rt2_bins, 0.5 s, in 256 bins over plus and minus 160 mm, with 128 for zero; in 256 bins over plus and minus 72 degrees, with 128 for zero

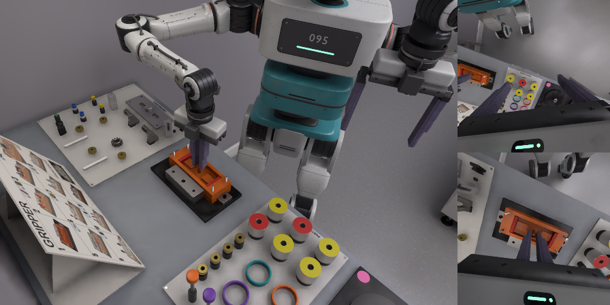R 409 -228 927, -1 0 -100, 25 97 0, 13. L 407 167 1174, 0 0 -100, 0 100 0, 128. Base. Camera 1012 -13 1613, -69 -15 -71, -29 95 8

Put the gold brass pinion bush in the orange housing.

0 127 128 122 128 128 128 255 128 128 128 128 128 128 0 128 128 128
